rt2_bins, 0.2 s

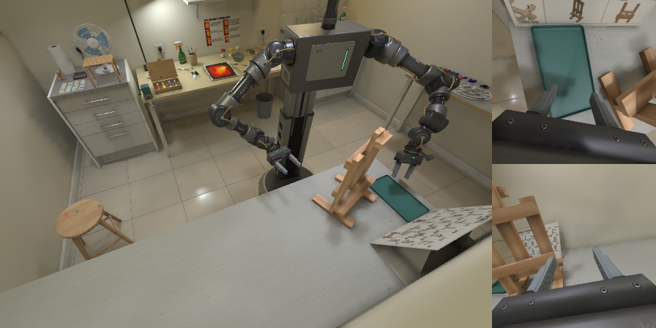R 475 -274 220, 94 34 0, 34 -94 0, 70. L 560 285 111, 36 -25 -90, -20 -96 18, 62. Base. Camera 1106 -612 975, -68 13 -73, 21 98 -2

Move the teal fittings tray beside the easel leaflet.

0 128 128 128 128 128 128 94 140 148 120 144 156 158 112 128 128 128
